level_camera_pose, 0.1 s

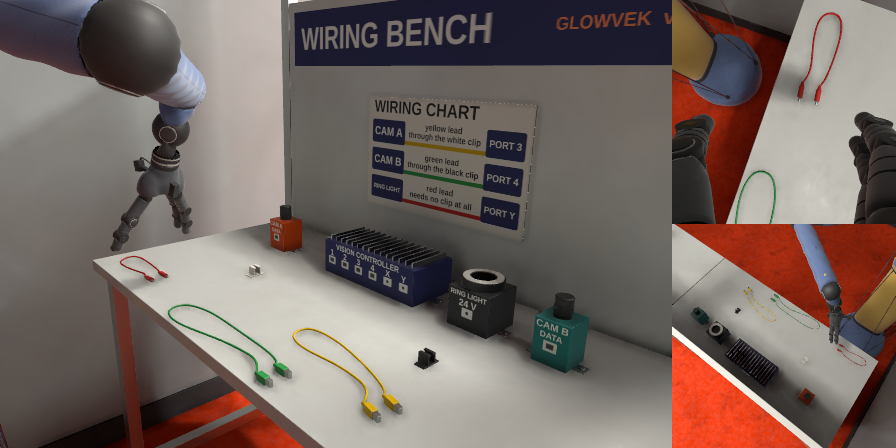R -426 367 1192, -30 93 20, 55 0 83, 152, tips 0 -92 177, 15 90 178, -15 90 178. Base. Camera 518, 0 28 96, 100 -1 0
R393592548470593520555500583152t500500500i500500500m500500500 B500500500

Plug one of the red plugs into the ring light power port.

R391592551472594517555502583152
